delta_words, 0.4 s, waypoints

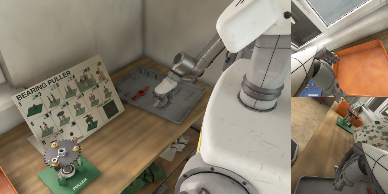R 85 786 885, 0 100 1, -85 0 -53, 6, tips 17 35 122, 18 67 123, 7 47 73, -11 45 64. L -446 512 246, 0 100 -1, 95 0 -32, 104, tips 9 10 133, 25 -112 135, 6 -113 135, -11 -113 131. Base. Camera 854, 0 63 78, 100 0 0

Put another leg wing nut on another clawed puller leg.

R left 83 up 20 near 56 tipnear 1 ccw 5 close 6t500505499i501496499m500501498r500501499 L right 0 tipaway 0 B500500500
